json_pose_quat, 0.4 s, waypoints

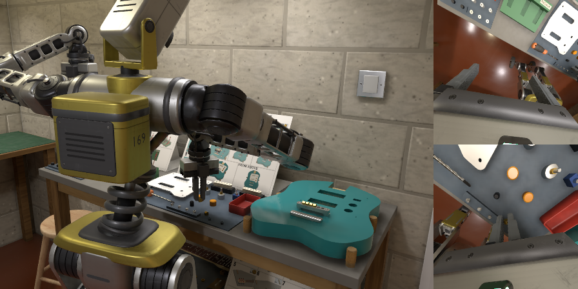R 297 -61 51, 0 0 -100, 68 -73 0, 10. L 305 371 322, 0 0 -100, 0 -100 0, 110. Base. Camera -687 -487 503, 90 34 -26, 36 -93 1
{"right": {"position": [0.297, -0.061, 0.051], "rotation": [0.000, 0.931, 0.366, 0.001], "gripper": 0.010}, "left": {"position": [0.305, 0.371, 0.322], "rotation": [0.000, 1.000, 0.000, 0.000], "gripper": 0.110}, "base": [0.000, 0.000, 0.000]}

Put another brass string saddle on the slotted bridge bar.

{"right": {"position": [0.299, -0.103, 0.106], "rotation": [-0.001, 0.975, 0.221, 0.002], "gripper": 0.000}}
